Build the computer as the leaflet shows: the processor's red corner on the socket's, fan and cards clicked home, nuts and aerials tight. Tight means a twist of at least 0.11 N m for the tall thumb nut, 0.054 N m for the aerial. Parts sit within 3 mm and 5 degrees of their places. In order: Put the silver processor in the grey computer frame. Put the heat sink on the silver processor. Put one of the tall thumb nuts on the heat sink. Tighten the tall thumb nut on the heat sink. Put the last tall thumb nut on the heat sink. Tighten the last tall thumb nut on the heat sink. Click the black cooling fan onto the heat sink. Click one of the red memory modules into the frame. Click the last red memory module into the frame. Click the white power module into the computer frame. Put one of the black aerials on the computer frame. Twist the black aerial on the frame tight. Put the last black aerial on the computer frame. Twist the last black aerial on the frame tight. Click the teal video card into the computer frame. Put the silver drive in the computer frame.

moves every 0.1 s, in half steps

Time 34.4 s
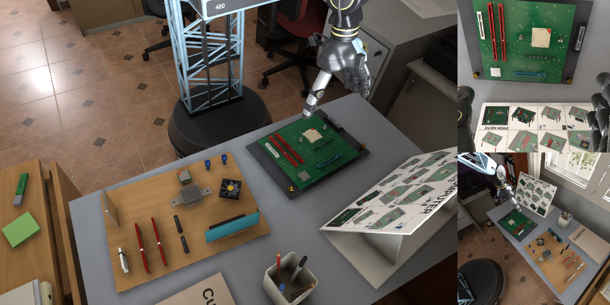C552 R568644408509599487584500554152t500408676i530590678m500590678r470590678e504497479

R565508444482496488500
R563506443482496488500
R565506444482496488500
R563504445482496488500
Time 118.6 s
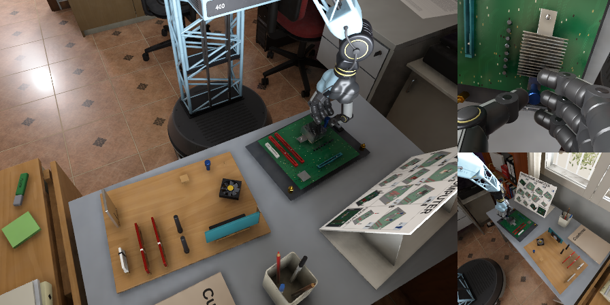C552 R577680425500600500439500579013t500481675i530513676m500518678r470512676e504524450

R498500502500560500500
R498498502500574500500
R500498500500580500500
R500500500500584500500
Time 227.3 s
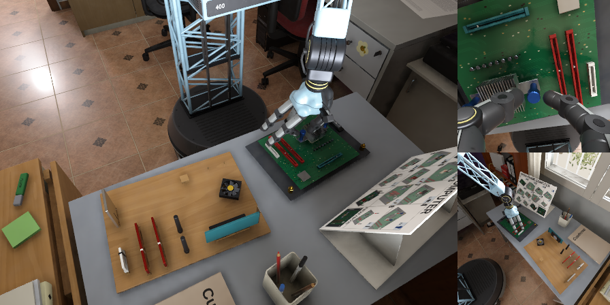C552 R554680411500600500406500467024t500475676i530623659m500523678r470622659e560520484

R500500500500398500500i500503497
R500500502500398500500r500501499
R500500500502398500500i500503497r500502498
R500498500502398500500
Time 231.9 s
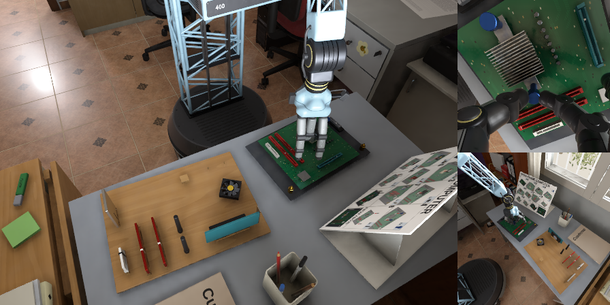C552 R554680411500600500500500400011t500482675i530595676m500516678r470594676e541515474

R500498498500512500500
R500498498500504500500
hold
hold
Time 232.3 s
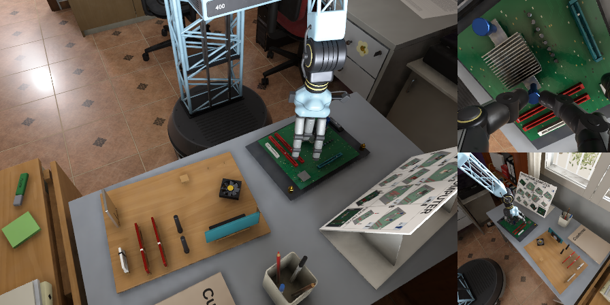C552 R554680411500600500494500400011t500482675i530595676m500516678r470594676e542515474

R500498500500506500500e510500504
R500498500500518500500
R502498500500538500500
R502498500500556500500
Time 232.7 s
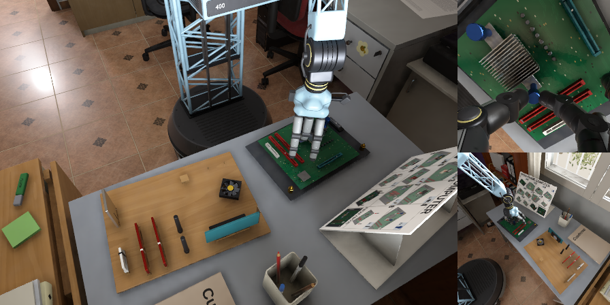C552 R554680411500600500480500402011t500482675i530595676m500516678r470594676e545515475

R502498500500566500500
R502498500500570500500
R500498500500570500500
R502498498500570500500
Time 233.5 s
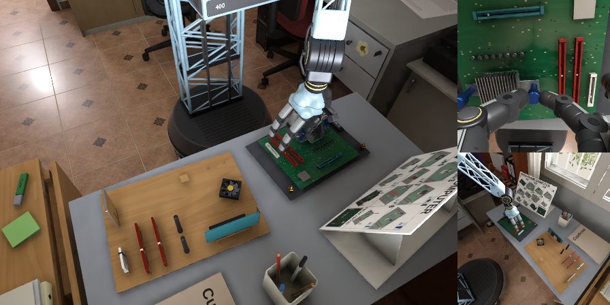C552 R554680412500600500407500463011t500482675i530595676m500516678r470594676e558520482

R500500500500548500500
R502500498500532500500
R500500498500516500500
hold
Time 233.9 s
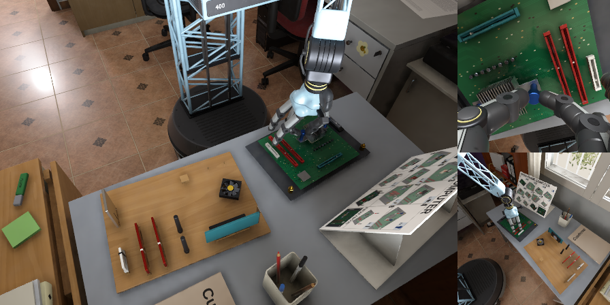C552 R554681412500600500401500488011t500482675i530595676m500516678r470594676e561521484

hold
R500500498500506500500e510506508
R502498498500518500500
R502498498500534500500
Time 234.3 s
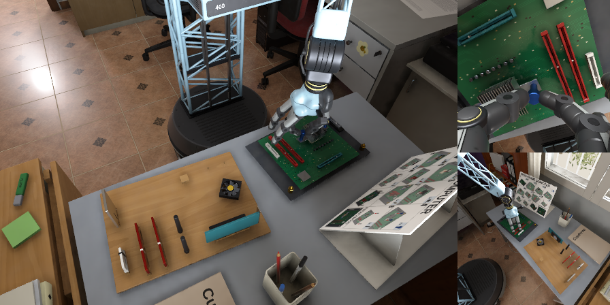C552 R554680412500600500400500495011t500482675i530595676m500516678r470594676e563522485

R500500498500550500500
R500500498498562500500
R500498498498566500500
R500498498500568500500
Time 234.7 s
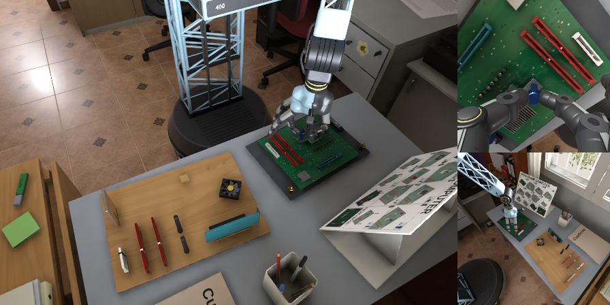C552 R555680412500600500406500535011t500482675i530595676m500516678r470594676e568525488

R500500498500568500500
R500500498500568500500
R500500498500566500500
R500500498500564500500
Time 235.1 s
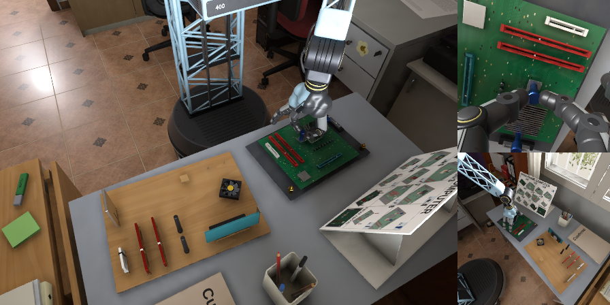C552 R555681412500600500429500570011t500482675i530595676m500516678r470594676e574529491

R500500498500560500500
R500500498500546500500e522518511
R500498498500528500500
R500498498498512500500
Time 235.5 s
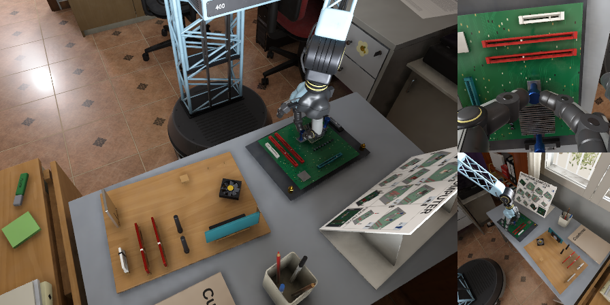C552 R555680412500600500461500592011t500482675i530595676m500516678r470594676e578533493

hold
R500498498500500500500
hold
hold
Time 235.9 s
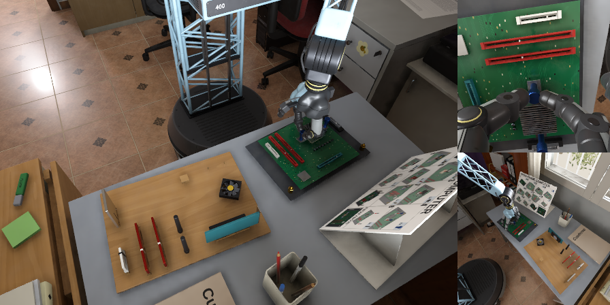C552 R555680412500600500463500593011t500482675i530595676m500516678r470594676e578533493

R500496498t500517492m500472487
R500492498t500506498m500490497
Rt500499500m500499500
R500494498498496500500m500500499
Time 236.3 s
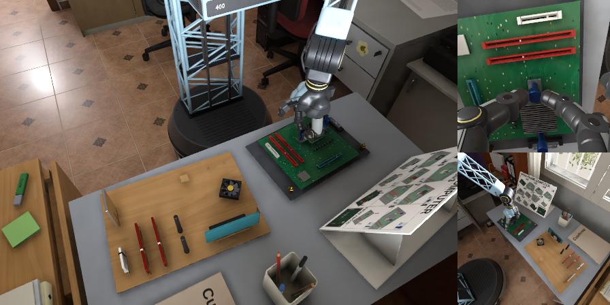C552 R555680411500600500463500593014t500481675i530595676m500519679r470594676e578533493

R498498500500486500500t500499500
R498498500500470500500t500499500m500499499
R498500500500446500500t500496500i500502499m500502499r500502499
R500500500500422500500t500494500i500511494m500504499r500511495
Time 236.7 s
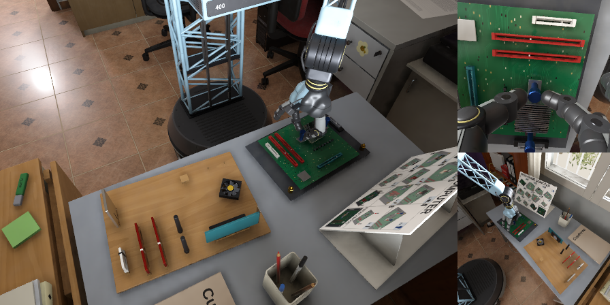C552 R554679411500600500439500579018t500479675i530596676m500521678r470596675e575530492

R500500500500408500500t500495500i500517491m500504499r500520489
R500500500500402500500i500521486m500502500e461472479
R498500502500400500500r500515490
R498500500500400500500i500510492r500511491
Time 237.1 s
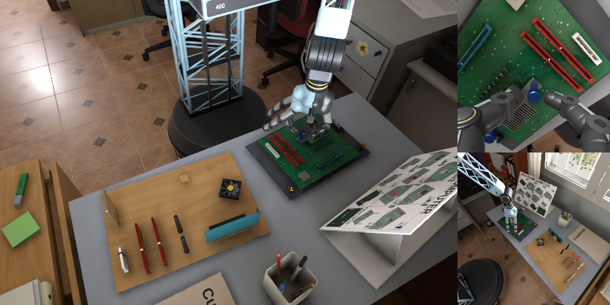C552 R555680411500600500402500521025t500475675i530615665m500523678r470617663e567524488

R498498500500398500500i500511491r500509493
R500498500500398500500i500509492
R500500502502398500500r500503498
R500500500502398500500r500501499e453482475
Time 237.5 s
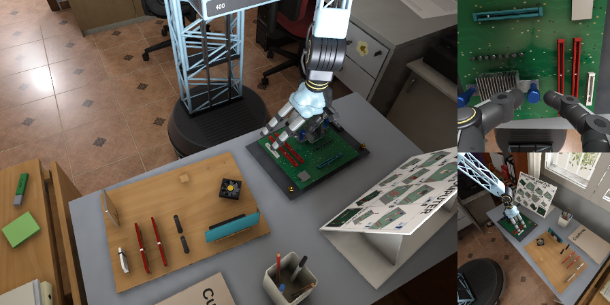C552 R554680411499600500413500450025t500475675i530624657m500523678r470625657e558519483

R500500500500398498500
R500498502500398498500
R498498502500398500500r500503497
R498500500500398500500
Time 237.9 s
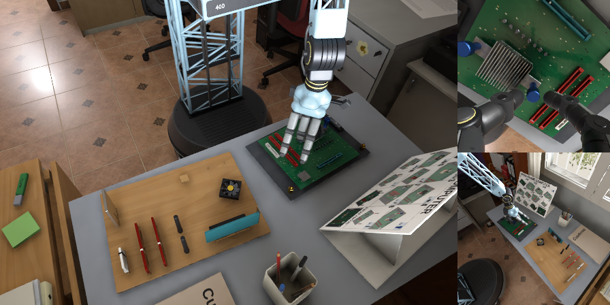C552 R554680412500600500469499405025t500475675i530625657m500523678r470622660e547515478

R500500500502398500500
R498498500502398500500
R500500500500398500500e457492477
R500500500500400498500
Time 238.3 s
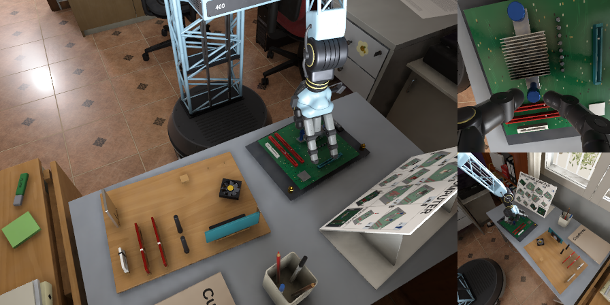C552 R554680411500600500541500409025t500475675i530625657m500523678r470622659e538514473

R500500500500400500500
R498500500500398500500
R500500500500402500500
R498500500502408500500
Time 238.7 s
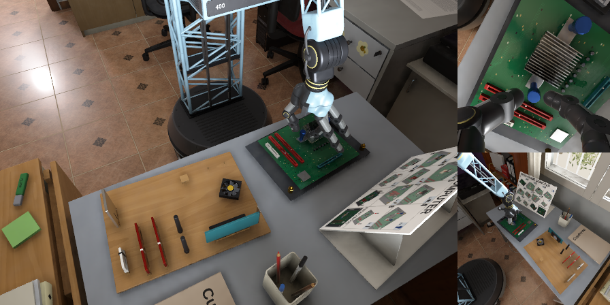C552 R554680411500600500591500458025t500475675i530625657m500523678r470622659e528513468

R500500500502430500500
R500498500500454500500
R500498500500478500500
hold
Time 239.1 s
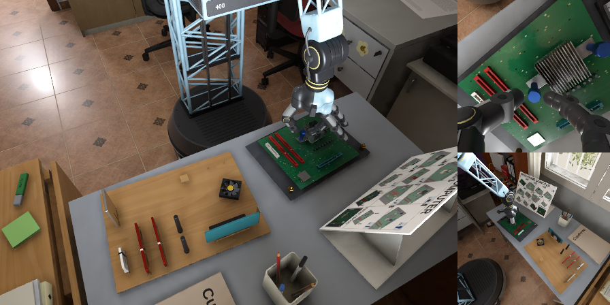C552 R554679412500600500599500486025t500475675i530625657m500523678r470622659e523513466

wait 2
R500500500
hold
R500502500
hold
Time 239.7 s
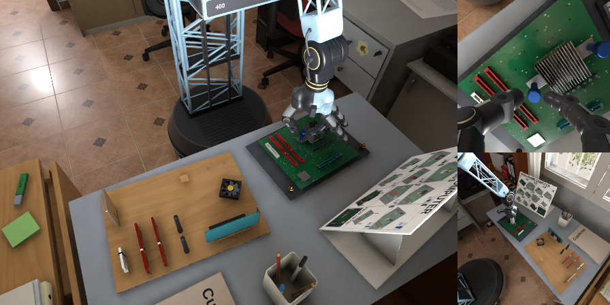C552 R554680411500600500599500486025t500475675i530625657m500523678r470622659e523513465

hold
hold
R500504500t500502500m500498500r500502498
R500506500t500506500m500494500
R500506500t500509500m500491500
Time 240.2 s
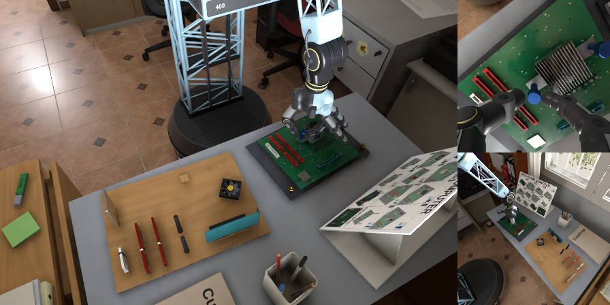C552 R554681411500600500599500486018t500478675i530625657m500520678r470621660e523514465

Rt500502500i500499501m500496499
R500500500t500508497i500495505m500486494r500500499
Rt500516493i500493506m500473487r500497502
Rt500522489i500493506m500466482r500494504
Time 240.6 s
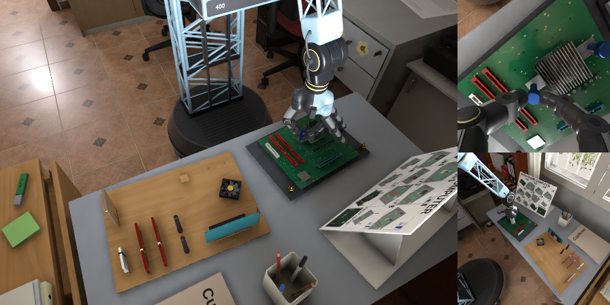C552 R554681411500600500599500486012t500481675i530621660m500517677r470617664e524514465

Rt500521490i500492506r500495504
Rt500522490i500492506m500467483r500497502
Ri500492506r500499501
Rt500517493i500492505m500473488r500497502
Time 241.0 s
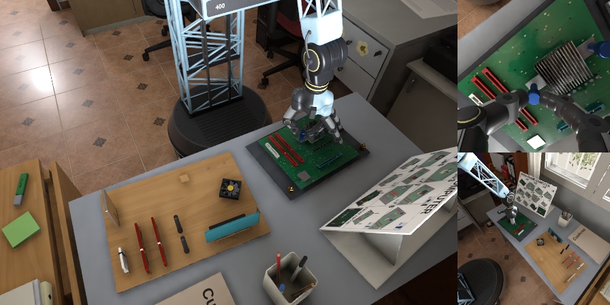C552 R554681411500600500599500486011t500482675i530610668m500516677r470610669e523514465

Rt500511496i500492505m500481493r500495503
Rt500509497i500493504m500485494r500497502
Ri500494504r500498501
Rr500498501
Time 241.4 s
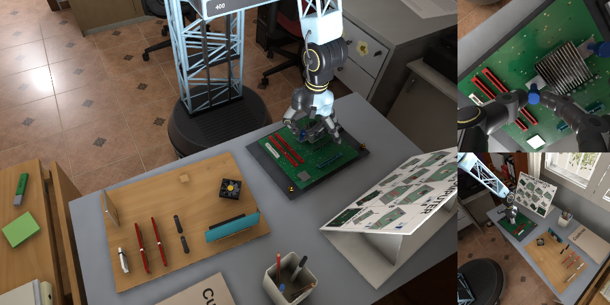C552 R554681411500600500599500486012t500481675i530602674m500517677r470606672e523514465

hold
Ri500502499r500498501
Ri500503498r500497501
R498498502500504500500
R498498502500510500500r500497501
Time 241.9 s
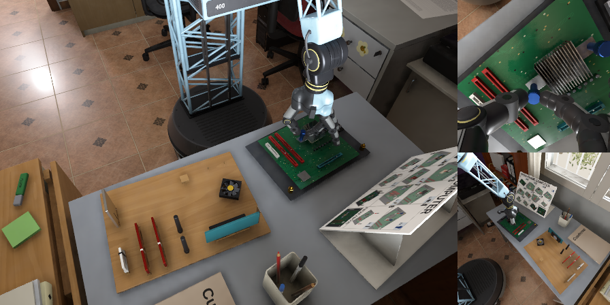C552 R554681411500600500599500484012t500481675i530603673m500517677r470601673e524514465

R500498500500522500500t500511496i500499500m500483493r500495502
R500498500500538500500t500513495m500479491r500495502
R500498500500552500500t500515494i500498501m500475489r500495502
R500498502500558500500t500518492i500497502m500472486
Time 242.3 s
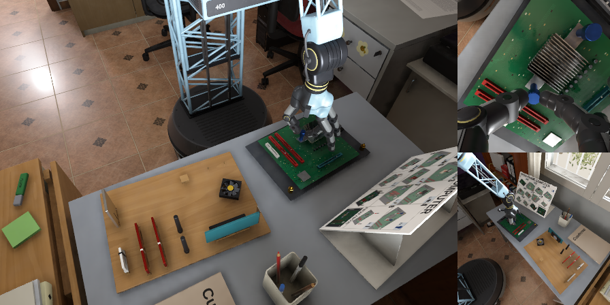C552 R554681411500600500590500456012t500481675i530601674m500516677r470595676e526514466

R500498500500560500500t500520491i500496502m500469485
R500498500500560500500t500522489i500498501m500466482e534500519
R500498500500558500500
R500498500500556500500i500499500
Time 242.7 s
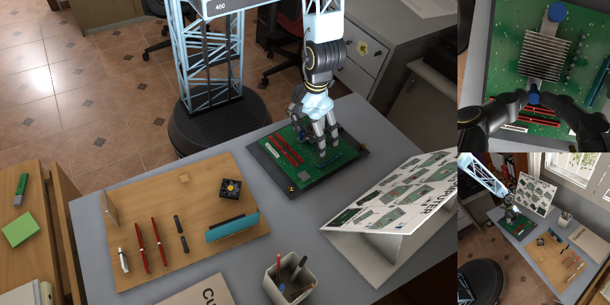C552 R554681411500600500568500427011t500482675i530598675m500516677r470595676e533514469

R500498500500546500500t500522490
R502498500500532502500
R500498500500518502500i500498501
R500498500500510500500
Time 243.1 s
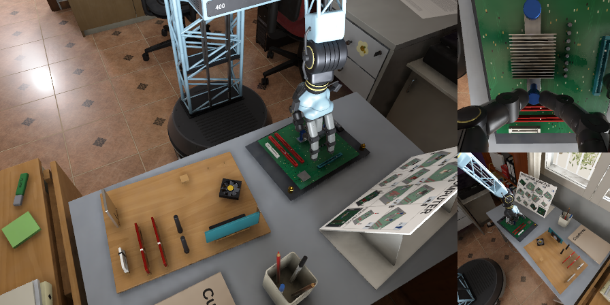C552 R554681411500600500547500412011t500482675i530596676m500516677r470595676e536514471

hold
R500498500500502500500
hold
hold
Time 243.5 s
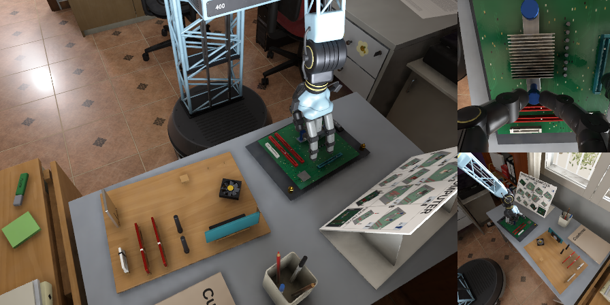C552 R554681411500600500545500411011t500482675i530595676m500516677r470595676e536514471

R500498500500508500500
R500498500500520500500
R500498500500538500500
R502498500500554500500
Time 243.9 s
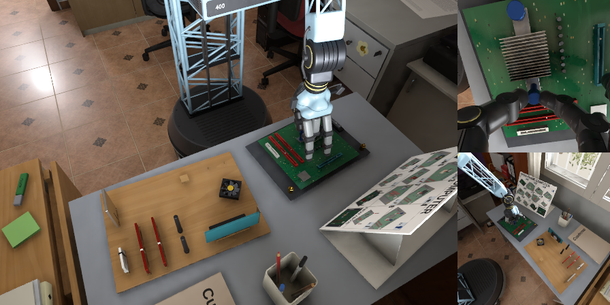C552 R554681411500600500533500405011t500482675i530595676m500516677r470595676e538514472

R502498500500564500500
R502498500500568500500
R502498500500566500500
R502498500500562500500
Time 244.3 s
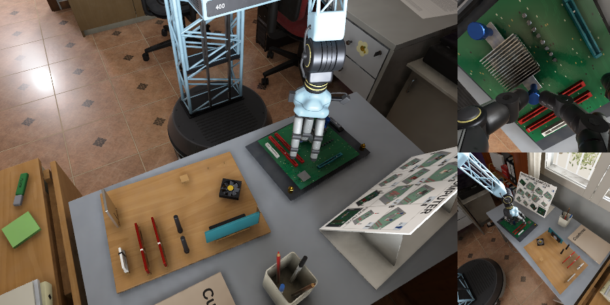C552 R554681412500600500487500401011t500482675i530595676m500516677r470595676e544515475

R500498500500548500500
R502496500500532500500
R502498500500516500500
R500498500500508500500
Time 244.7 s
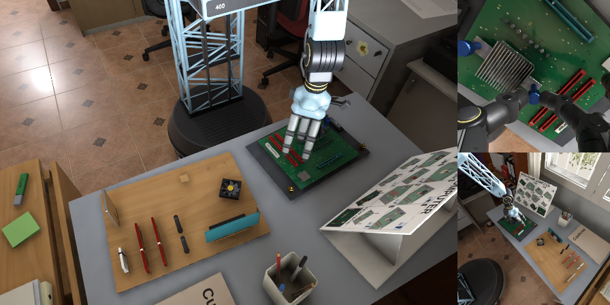C552 R554681412500600500462500407011t500482675i530595676m500516677r470595676e547516477

hold
hold
hold
R500498500500510500500
R500498500500520500500
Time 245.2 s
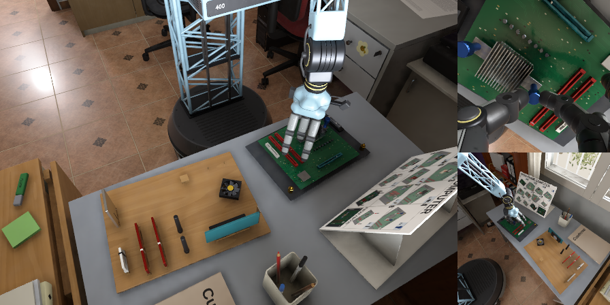C552 R554681412500600500459500409011t500482675i530595676m500516677r470595676e548516477

R500498498500536500500
R500498498500550500500
R500498498500560500500
R500498500500564500500
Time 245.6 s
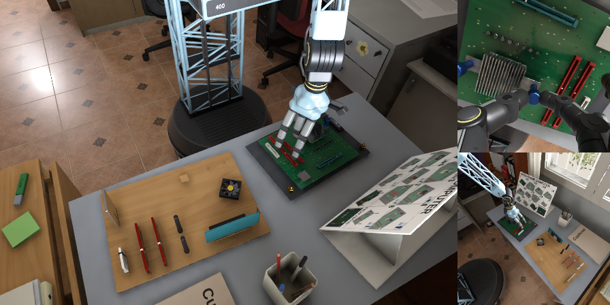C552 R554681412500600500433500426011t500482675i530595676m500516677r470595676e552518479

R500498500500566500500
R500498500500566500500
R500498500500564500500
R500498502500558500500e536516519
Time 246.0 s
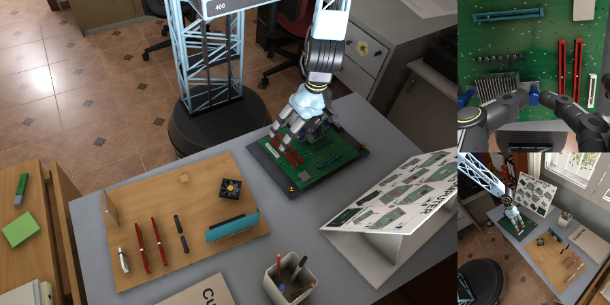C552 R555681411500600500407500463011t500482675i530595676m500516677r470595676e558520482

R498498504502544500500
R498500502502530500500
R498500500500516500500
R498500502500508500500
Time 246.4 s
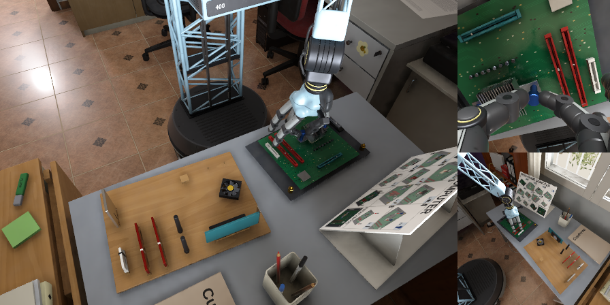C552 R555681411500600500401500486010t500482675i530595676m500516677r470595676e562522484

R500500504
hold
hold
R500500506500508500500
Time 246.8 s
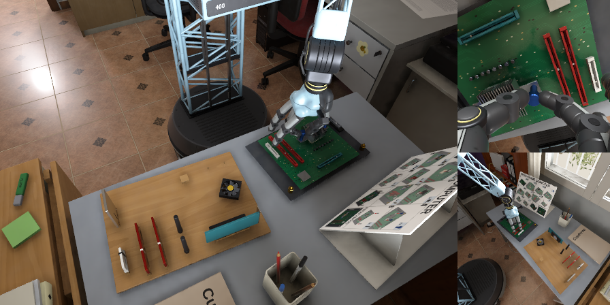C552 R555681411500600500401500488010t500482675i530595676m500516677r470595676e562522484

R500498504500518500500
R500498504500534500500
R500500504502550500500
R500498506502560500500
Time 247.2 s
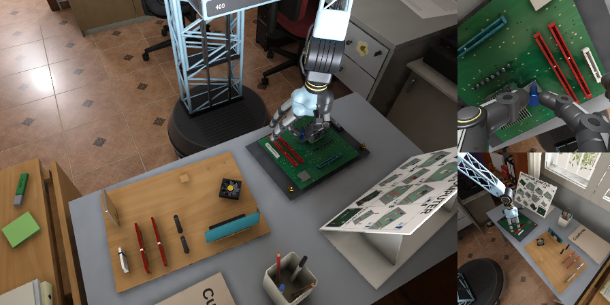C552 R554681411500600499401500511010t500482675i530595676m500516677r470595676e565524486

R500500508502564500500
R502500510502564500500
R502500510500564500500
R504500508500562500500
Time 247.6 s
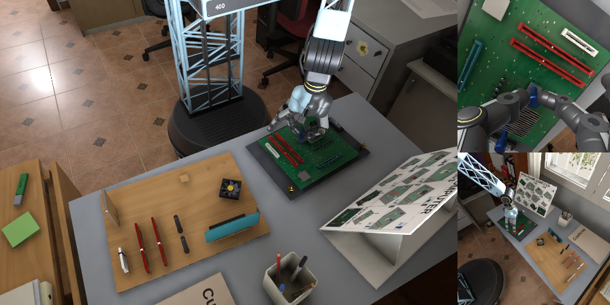C552 R554681410500600499415500553008t500483675i530595676m500515677r470595676e571527489

R506500510502558500500
R508500510502544500500
R510498510502528498500
R510498510502514498500
